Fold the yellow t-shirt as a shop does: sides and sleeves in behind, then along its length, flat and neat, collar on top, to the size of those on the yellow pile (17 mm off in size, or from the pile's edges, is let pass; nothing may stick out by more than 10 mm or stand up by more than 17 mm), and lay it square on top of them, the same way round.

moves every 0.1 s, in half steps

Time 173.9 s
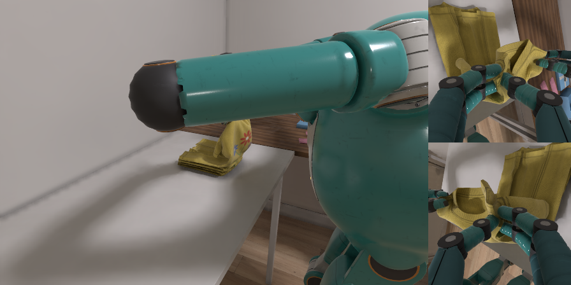C522 R527566482442569457511559580000t500491646i512505647m488506648e629511534 L511562452502569572559441555000t500507644i512494646m488494645e486524339

R487500480 L497500508501502497500
R489500483497500499500 L497500506
R490500489496500500500 L494500505501500497500
R491502496496498500500 L494500505503500496500
R492504502496498497500 L491502505502502495500
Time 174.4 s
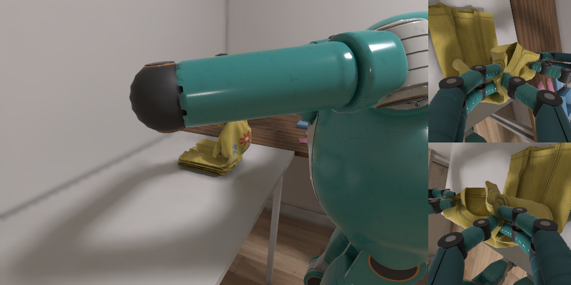C522 R524566479442568455510561578000t500491646i512505647m488506648e625514534 L510562454504568573558439553000t500507644i512494646m488494645e486524339

R489506506496500497500 L488504506500502496500
R486506507496500497500 L484508508500500496500
R484510508495498496500 L482512509499500494500e498496505
R480512510495498496500 L479514511498500492500e499496507
R480512513495500494500 L475514513499500494500
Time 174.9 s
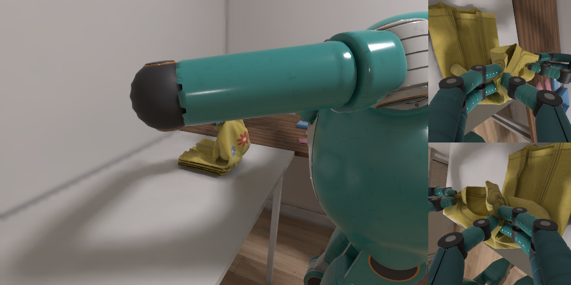C522 R519569481446568451512564576000t500491646i512505647m488506648e622517534 L505565456509568573555436553000t500507644i512494646m488494645e486524340

R480512513495500494500 L475516513499502494500
R481516512496500493500 L474518511496502493500
R481516512497500495500 L474516511496500493500
R481514512497500495500e478508498 L479514511498500492500
R483512511495500496500e481506499 L482514509499500494500
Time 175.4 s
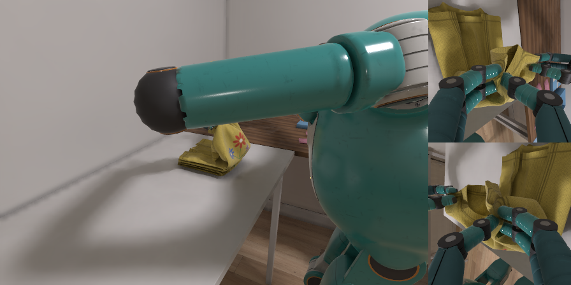C522 R514573484450569448516566573000t500491646i512505647m488506648e616521534 L499569459515569571551433554000t500507644i512494646m488494645e486526343

R489508506 L488506506
R498504501499500498500
L500498500
hold
hold
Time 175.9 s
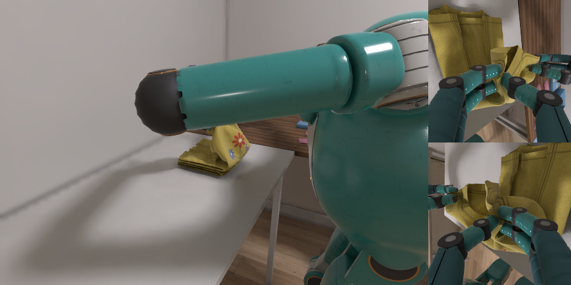C522 R514573485450569448516567573000t500491646i512505647m488506648e614521534 L498570460515569571551433554000t500507644i512494646m488494645e486527344

hold
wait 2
R495502503 L496502502499500498500
R490506507499500498500 L490506503498500496500
R489508510496500497500 L488510506498500496500
R490508512496500497500 L486510507500500496500
